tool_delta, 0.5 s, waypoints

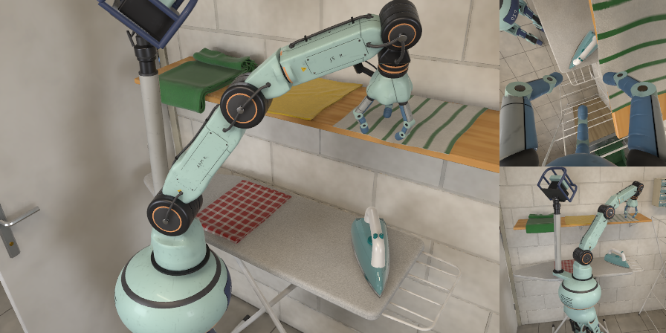R 272 472 956, 2 96 28, 99 -5 11, 70, tips 0 -43 146, 37 22 146, -37 22 146. Camera 1866, -4 50 86, 100 7 0

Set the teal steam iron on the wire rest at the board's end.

R459487645506499501501t500500500i500500500m500500500
